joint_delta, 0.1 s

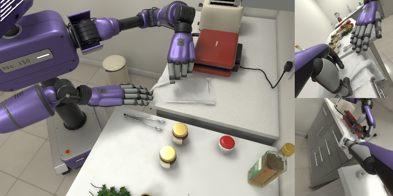R joints 107 -2 -90 97 80 -44 13, 546 355 874, 12 16 -98, -2 99 16, 51, tips 97 182 131, 47 251 169, 8 268 178, -31 254 170, -70 215 149. L joints 141 111 -103 116 111 -74 -26, 535 684 954, 17 -13 -98, -80 56 -21, 25, tips 29 -45 196, 29 -117 198, 11 -76 130, -17 -71 116, -37 -68 105. Torso joints 265. Camera 1203 285 1754, -59 21 -78, 42 91 -7

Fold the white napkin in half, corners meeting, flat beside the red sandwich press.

R500493502486509498489499t500500500i500500500m500500500r500500500 L488446490435484501490499t500499499i500500500m500500500r500500500l500500500
